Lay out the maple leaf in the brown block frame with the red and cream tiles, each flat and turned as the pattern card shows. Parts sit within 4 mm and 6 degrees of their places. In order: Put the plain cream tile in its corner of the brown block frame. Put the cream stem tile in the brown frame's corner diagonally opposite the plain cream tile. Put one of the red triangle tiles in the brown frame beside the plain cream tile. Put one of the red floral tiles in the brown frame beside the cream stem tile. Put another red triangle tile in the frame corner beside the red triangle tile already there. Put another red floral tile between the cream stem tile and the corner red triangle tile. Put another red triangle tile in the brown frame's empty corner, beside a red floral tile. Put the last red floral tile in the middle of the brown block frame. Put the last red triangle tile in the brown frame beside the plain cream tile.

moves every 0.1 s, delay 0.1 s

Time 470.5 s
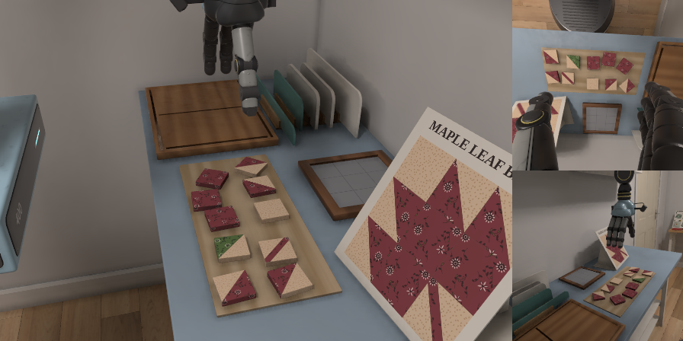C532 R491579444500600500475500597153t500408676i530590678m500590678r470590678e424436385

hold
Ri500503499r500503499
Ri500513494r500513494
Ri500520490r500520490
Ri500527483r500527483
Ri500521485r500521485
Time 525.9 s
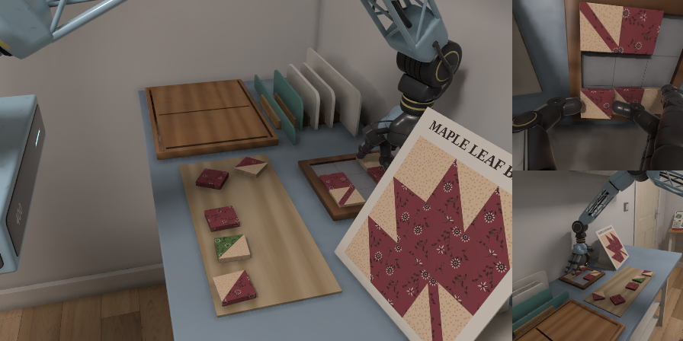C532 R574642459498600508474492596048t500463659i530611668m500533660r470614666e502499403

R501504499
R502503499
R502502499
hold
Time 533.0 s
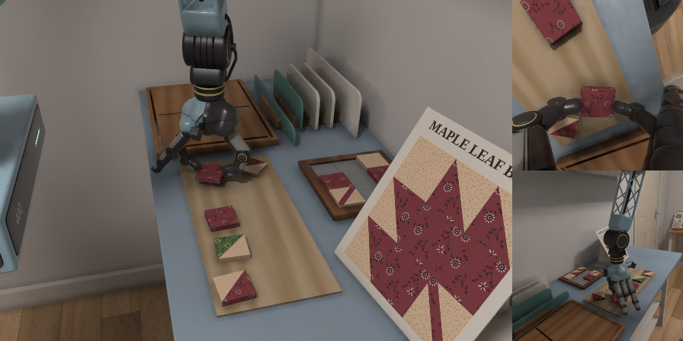C532 R476641471498600501404498527048t500463658i530615666m500534661r470611668e466466423

R500495500
hold
hold
R508497498500504500500
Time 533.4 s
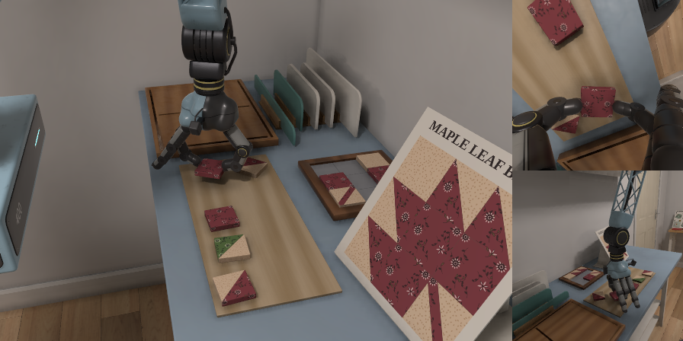C532 R476639471498600501404498527048t500463658i530611668m500534661r470611668e466465422

R518493496500508501500
R534489492500513501500
R547488489501518501500
R557491488501520501500
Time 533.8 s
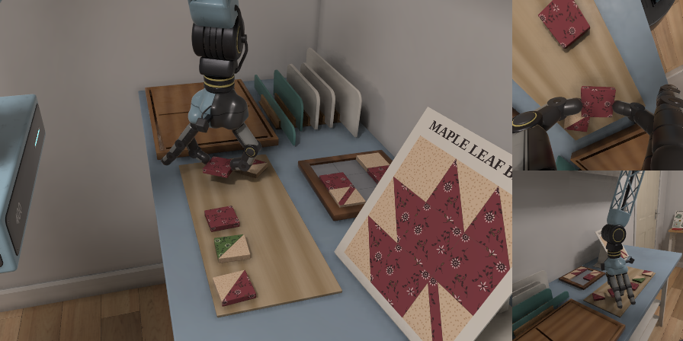C532 R486636469498600501408497540048t500463658i530611668m500534661r470611668e470465415

R562495488501521502500
R566498488501521501500
R568500488501522501500e521515486
R566501486501522500500e521517489
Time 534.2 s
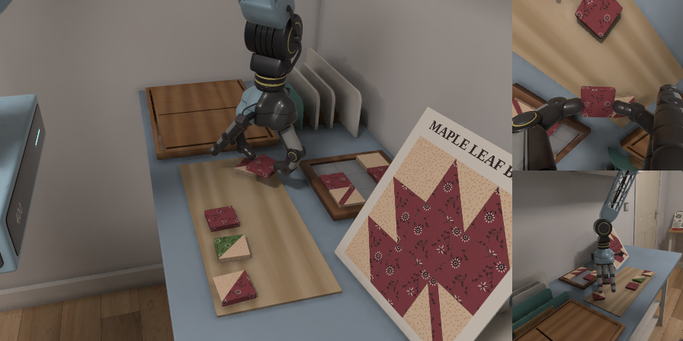C532 R511634465496600503424495565048t500463658i530611668m500534661r470611668e480471406

R565502486501521500500e521519489
R566503487501521500500
R566503491501521500500
R563504491501521500500
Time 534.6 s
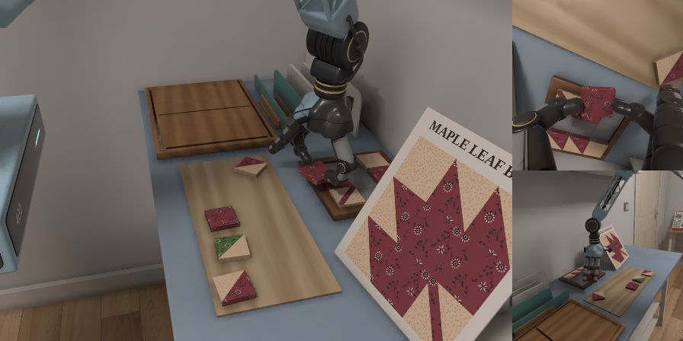C532 R539635459496600506448493585048t500463658i530611668m500534661r470611668e489480402

R556505490501520500500
R540505491501516499500
R525506495500510499500
R511506498500505499500
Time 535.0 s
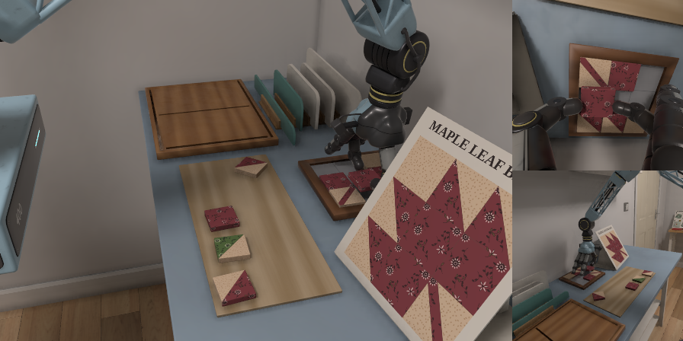C532 R559637456497600508472492596048t500463658i530611668m500534661r470611668e496488401

R504507499
R500506499
R498504500
R499502501
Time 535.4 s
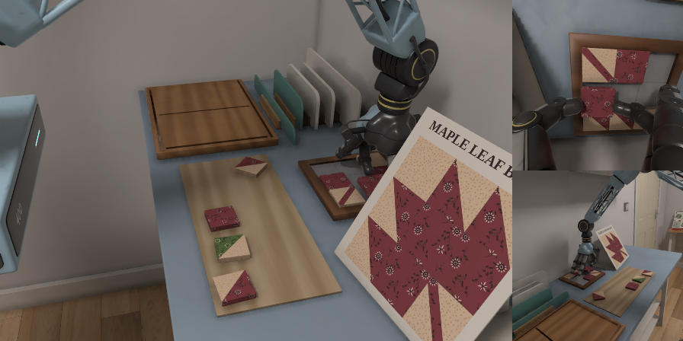C532 R561640456498600508474492596048t500463658i530611668m500534661r470611668e497489401

hold
hold
hold
R499501500
R498502501
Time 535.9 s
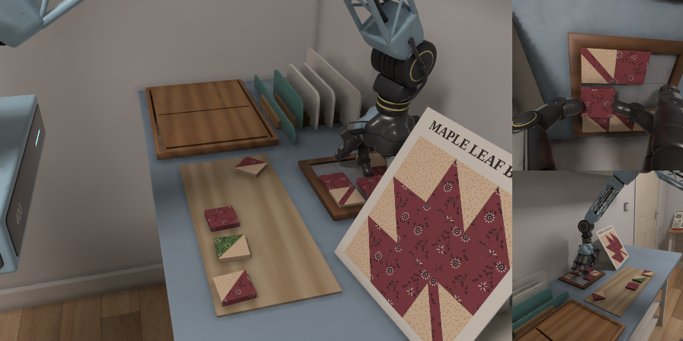C532 R561640456498600508474492596048t500463658i530611668m500534661r470611668e497489401

R498504500
R499504500
R500505500
R500505500
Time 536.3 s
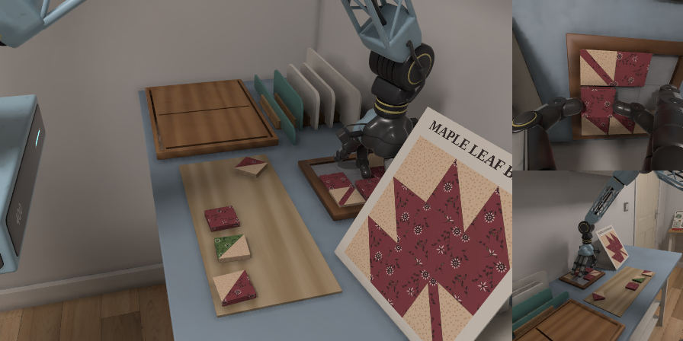C532 R560642456498600508474492596048t500463658i530611668m500534661r470611668e497490402

R500506499
R500505498
R501503498t500501500m500496498
R501501498
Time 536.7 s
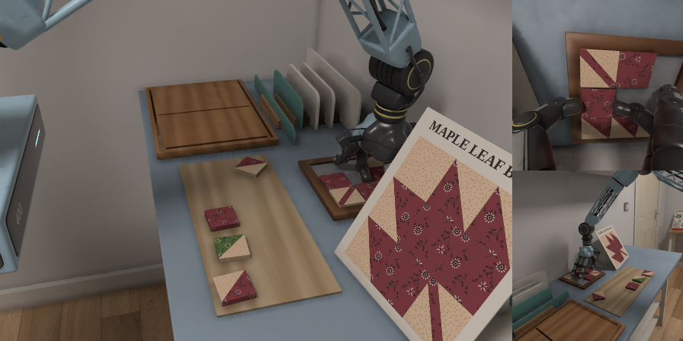C532 R561644456498600508474492596048t500463658i530611668m500534661r470611668e498492402

hold
R500500498
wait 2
Ri500503498m500497499
R500499499t500499500i500501500m500499500
R500497499t500499501m500500501
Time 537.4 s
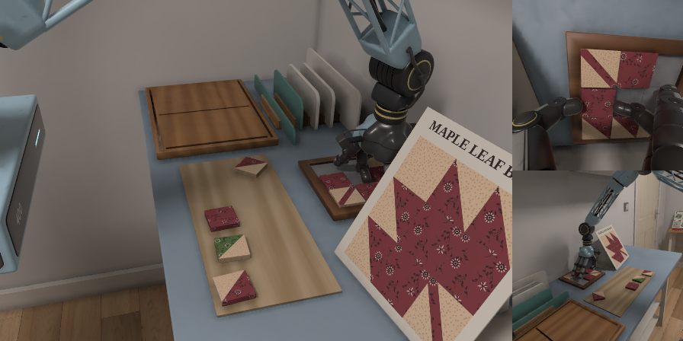C532 R561644456498600508474492596048t500464658i530612668m500535660r470611668e498491402

R500494499t500498502m500501502
R499490500t500498503m500501503
R497486502500499500500t500499502m500501502
R491486505500497500500i500506496r500506496
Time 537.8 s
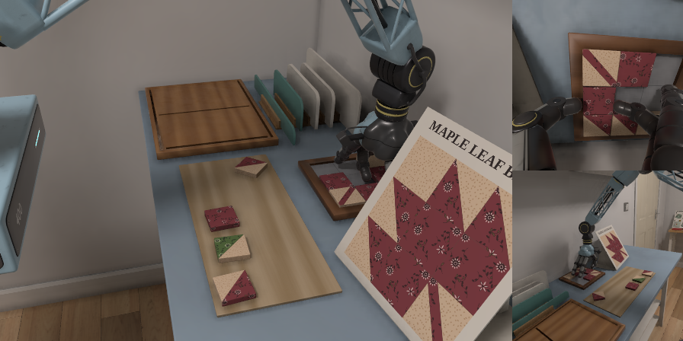C532 R560641455498600508474492596052t500462661i530612668m500536663r470611668e496489401

R484487508500493500500t500500501i500509493r500510493
R470490514499488500500i500510492r500510492
R456492520499483500500t500499500i500507494r500507494
R446494524499481500500i500505496r500504496
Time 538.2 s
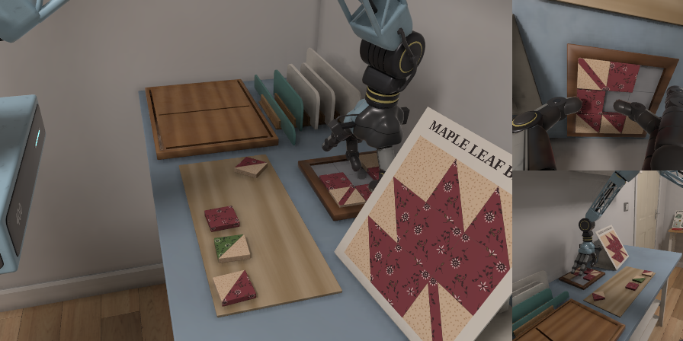C532 R551636459497600507462492592052t500462662i530621660m500537663r470620661e491483403

R442497525500480500500
R442499524500480500500
R442501523500480500500i500501499
R443502522499480500500
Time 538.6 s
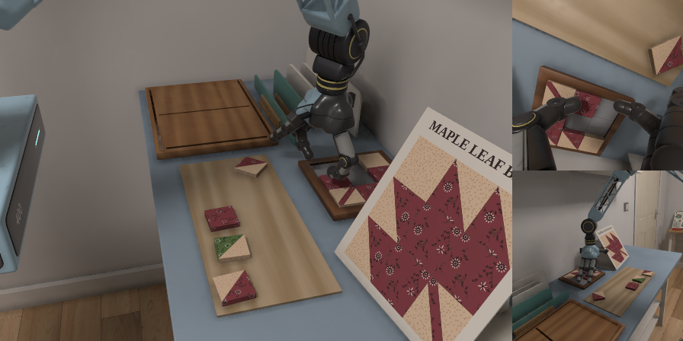C532 R528635469496600506438493578053t500461662i530623658m500537663r470620661e484476408

R444504521499480500500
R447505521499481500500
R451507520500482500500
R463508516500485501500
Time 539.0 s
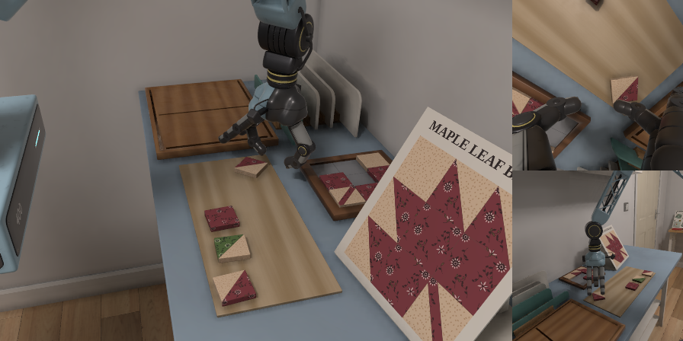C532 R505637478496600504418495557053t500461662i530623658m500537663r470620661e478473416

R476508510500490501500
R489507504500495501500
R495507501
R499505500
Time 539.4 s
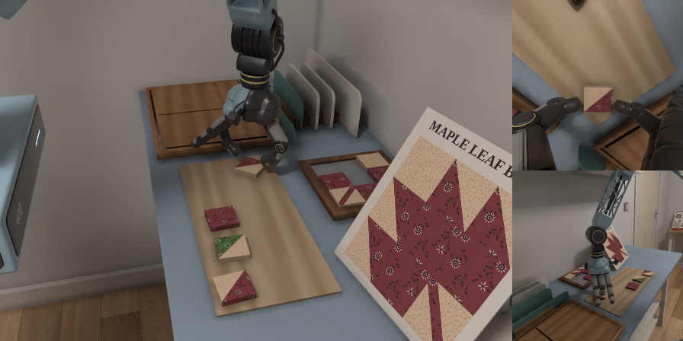C532 R496640481495600503412494546053t500461662i530623658m500537663r470620661e478475420

R500503501
hold
R500500500
hold
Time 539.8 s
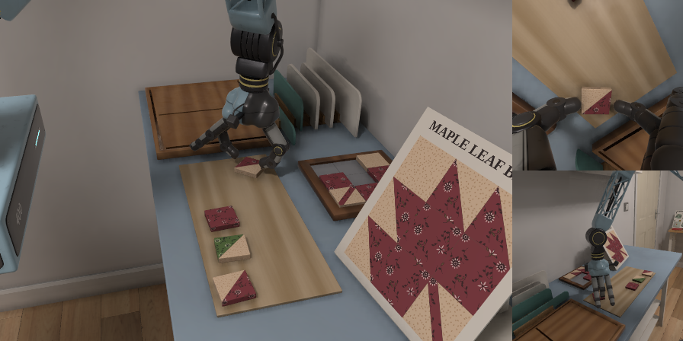C532 R496641482494600503412494547053t500461662i530623658m500537663r470620661e478475420

hold
R500503499
R500507499
R500509499500501500500
R500509499
R499507499
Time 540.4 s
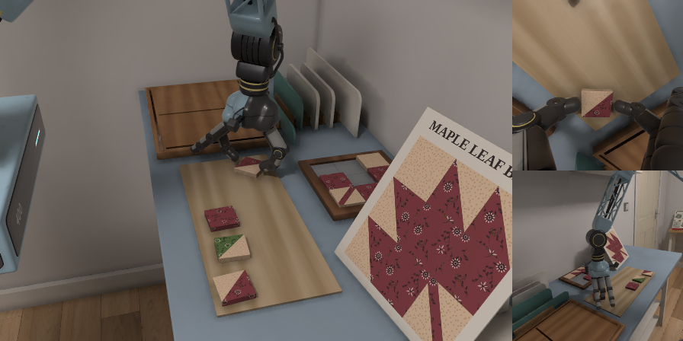C532 R496644482494600503412494547053t500461662i530623658m500537663r470620661e479477421

R499505500
R500502500
hold
Rm500498497
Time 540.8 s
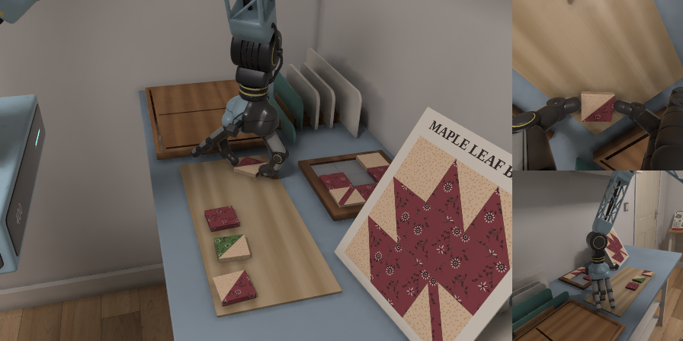C532 R496646481494600503412494547053t500461662i530623658m500537663r470620661e480478422

Rt500502499i500500499m500497499r500504496
Rt500503499i500498502m500497500r500501499
Rt500503498i500497503m500498500r500499500
Ri500498502r500499500
Ri500498502m500498499
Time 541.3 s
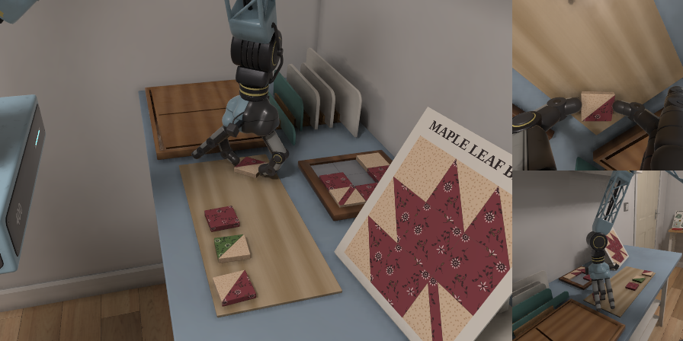C532 R496646481494600503412494547049t500463660i530620662m500535662r470616665e480478422

R500500499i500498502m500498499r500502498
hold
Rm500498499
R499499500r500505496
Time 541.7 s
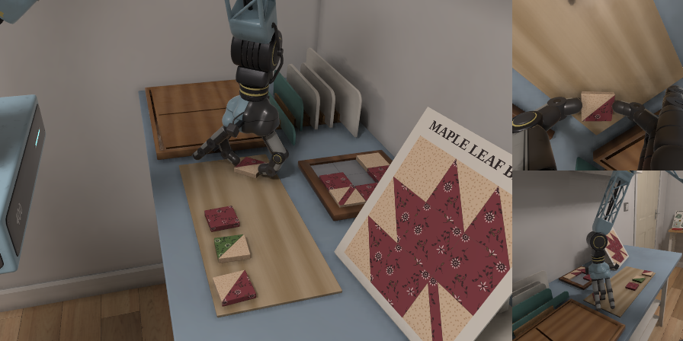C532 R496646481494600503412494547048t500463660i530616664m500534662r470611668e480478422

hold
Ri500501499m500498499
R500499500
R501497500m500498499
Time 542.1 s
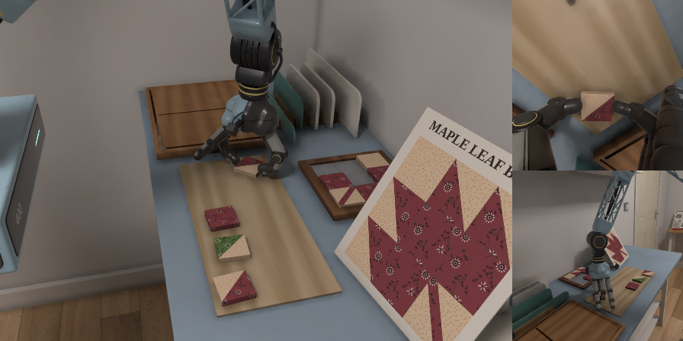C532 R496645481495600503412494547047t500463660i530615665m500534661r470612668e479478422

R501494500
R500490500t500501499
R499488500m500498499
R499489500
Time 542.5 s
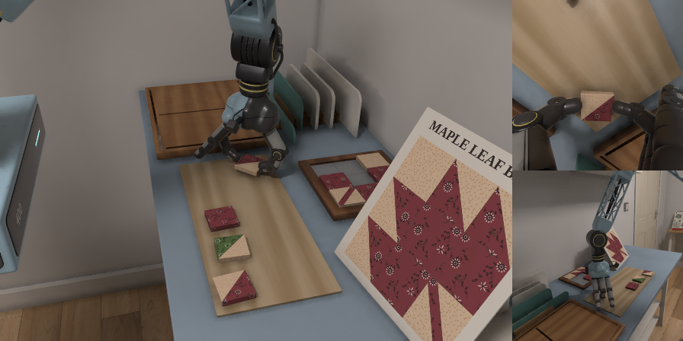C532 R496642481495600503412494547047t500463660i530613667m500533661r470612667e478475420

R500491500
Rt500503499m500497498
R500498500
hold
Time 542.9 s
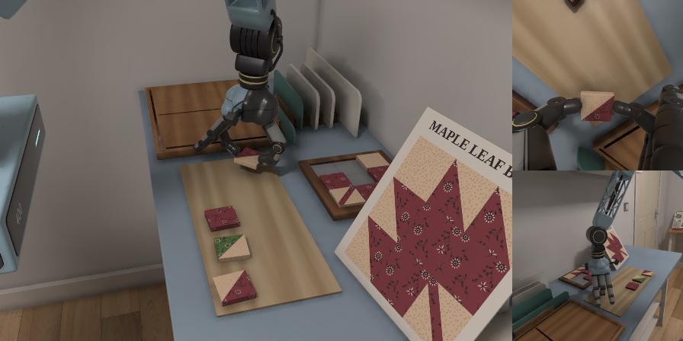C532 R496639481495600503412494547047t500463659i530613667m500533660r470612667e477474419

hold
R501497496500507500500
R503493490500517500500
R509491481500530500500e487485496
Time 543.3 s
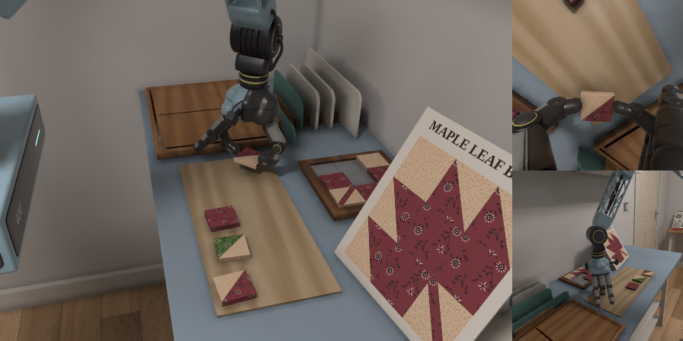C532 R496639480495600503415494553048t500463659i530613667m500534660r470612667e476472418

R516492475501541500500e486485496
R525495476501548500500
R533497481500549500500
R537498490500549500500
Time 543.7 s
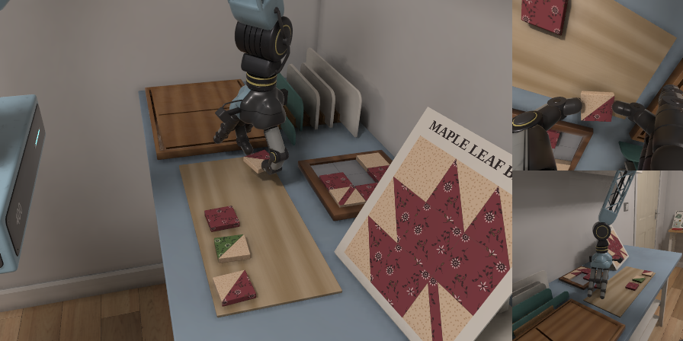C532 R504636471498600507460493591047t500463659i530613667m500534660r470612667e472468417

R538498499500549500500
R538498507500549500500
R538500514500549500500
R537501517500549499500
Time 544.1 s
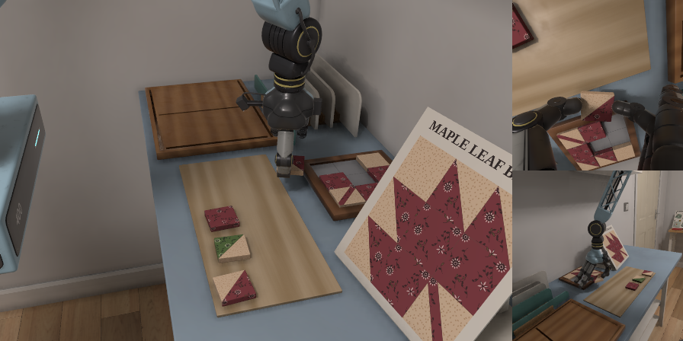C532 R520635472502600507529493595047t500463659i530613667m500534660r470612667e470471425

R535501517500548499500
R532502518500548499500
R529503519500546499500
R521504516500536498500
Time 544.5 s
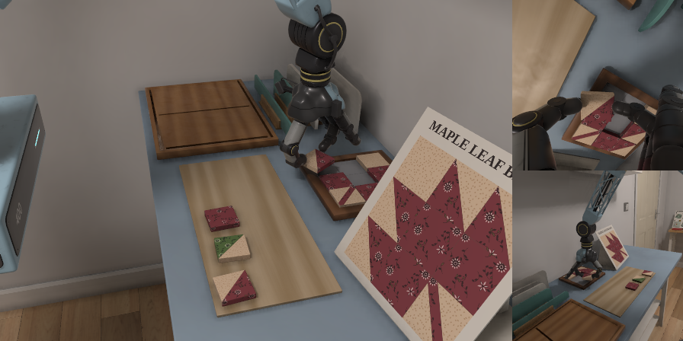C532 R534636479506600504584493553047t500463659i530613667m500534660r470612667e467478440

R513505510500524498500
R506506505500512499500
R502507501
R500506500
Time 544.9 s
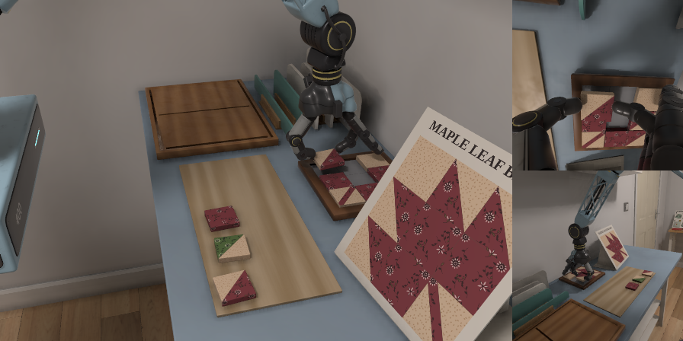C532 R539638483507600502597492525047t500463659i530613667m500534660r470612667e466483446

R500503499500499499500
R500502500
hold
hold
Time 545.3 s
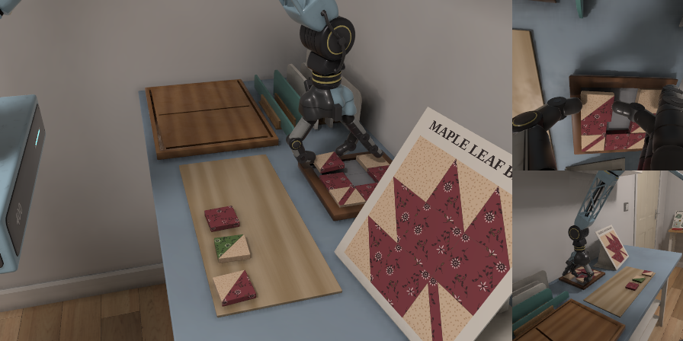C532 R539640483508600502596492526047t500463659i530613667m500534660r470612667e466483447

hold
R499500500
R499502500
R499504500
R500505500
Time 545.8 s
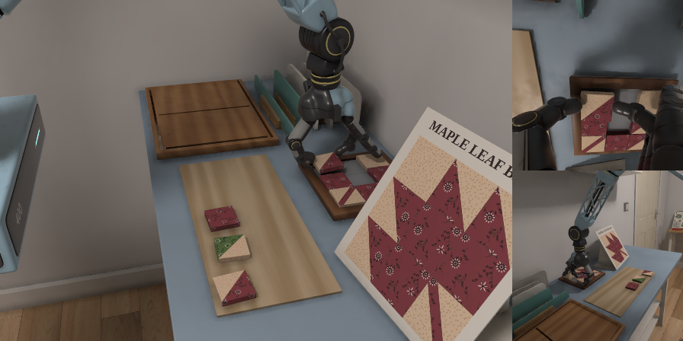C532 R539641483508600502596492526047t500463659i530613667m500534660r470612667e466484447

R501505499
R501505499
R500505499
R499505500
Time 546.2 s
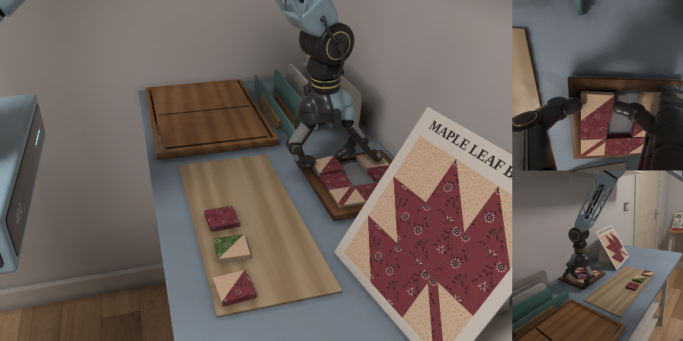C532 R539643483508600502596492526047t500463659i530613667m500534660r470612667e467485447

R498503501
R498502502
hold
hold
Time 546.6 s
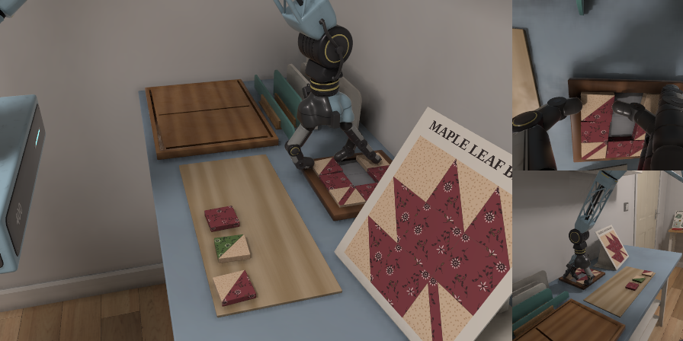C532 R539644483508600502596492526048t500463659i530613667m500534660r470612667e467486448

hold
R500499500t500501499i500502499m500498499r500502498
R499498500t500500501i500501500m500499500r500501500
R499496500t500499501m500501500
R499494500t500499502m500501502
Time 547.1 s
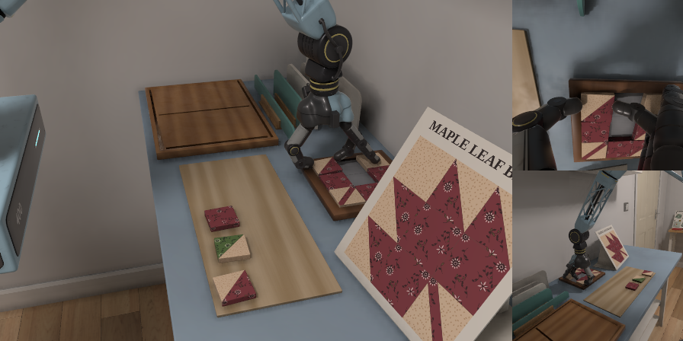C532 R538643483508600502596492526048t500463659i530614666m500534660r470611668e467485448

R500490500t500498502m500502502r500500501
R498486498i500506495m500502503r500506495
R494486494500500501500r500509493
R487489488i500509492r500512491
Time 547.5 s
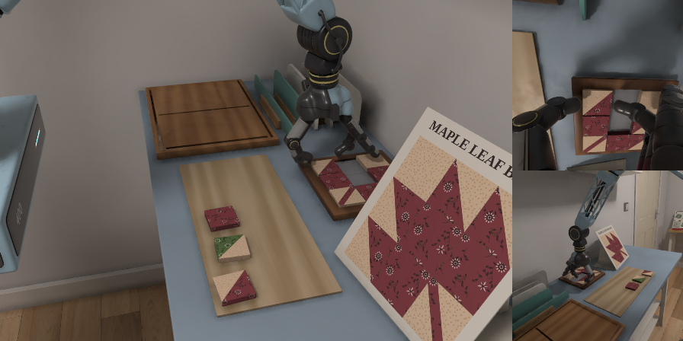C532 R537638482508600502596492526052t500461661i530614666m500537663r470613667e465482446

R475492478500500502500i500509492r500509493
R462494468499499502500i500509492r500506495
R453495461499498502500r500504496
R451498459i500507494
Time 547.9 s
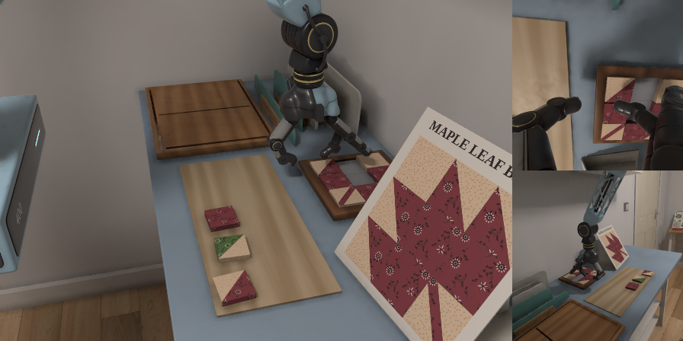C532 R523636471506600502596494527053t500461662i530618662m500537664r470623659e460472439

R452500458499499502500e486477482
R452502458499499503500e489481483
R451503458i500504496
R450503458499499502500
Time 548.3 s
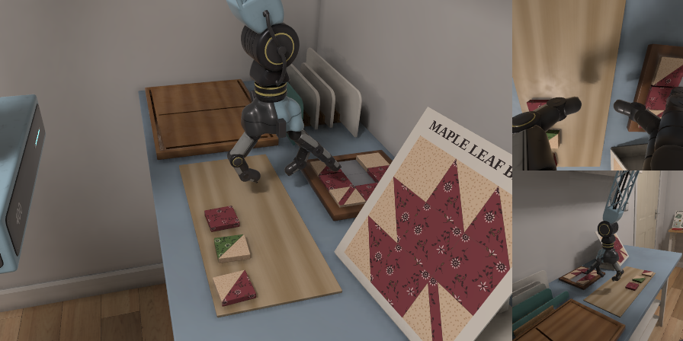C532 R503636453504600501596496529053t500461661i530623659m500537664r470625657e455463431

R452504459499499502500
R458505461499498502500i500504496
R469506470
R480505481
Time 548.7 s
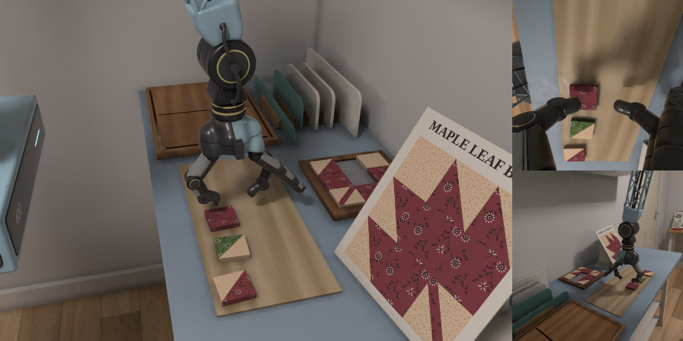C532 R486638438503600501595497531052t500461661i530622660m500537664r470625657e454458423

R490506492
R497507499
R500506501
R500504501500500501500
